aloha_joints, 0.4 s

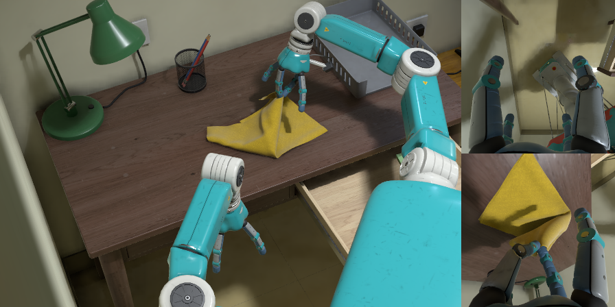R joints 37 87 -16 73 -73 91 120, 471 -565 875, 21 35 -91, 50 77 41, 0, tips 0 -5 124, 75 0 122, 0 6 126, -76 0 122. L joints 107 19 -69 82 -80 96 -3, 415 -56 904, 0 0 -100, 0 -100 0, 126, tips 0 73 123, 73 0 123, 0 -73 123, -73 0 123. Torso joints 286. Camera -19 838 2197, 29 -63 -72, -93 -37 -6
[1.874, 0.333, -1.199, 1.437, -1.391, 1.669, -0.060, 1.00, 0.000, 0.073, 0.123, 0.073, 0.000, 0.123, 0.000, -0.073, 0.123, -0.073, 0.000, 0.123, 0.648, 1.526, -0.276, 1.268, -1.267, 1.595, 2.086, 0.00, 0.000, -0.005, 0.124, 0.075, 0.000, 0.122, 0.000, 0.006, 0.126, -0.076, 0.000, 0.122, 0.286]

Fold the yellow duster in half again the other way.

[1.874, 0.334, -1.199, 1.437, -1.391, 1.669, -0.060, 1.00, 0.000, 0.073, 0.123, 0.073, 0.000, 0.123, 0.000, -0.073, 0.123, -0.073, 0.000, 0.123, 0.407, 1.532, -0.189, 1.165, -1.145, 1.501, 1.866, 0.00, 0.000, 0.008, 0.117, 0.075, 0.000, 0.122, 0.000, -0.014, 0.115, -0.076, 0.000, 0.121, 0.286]
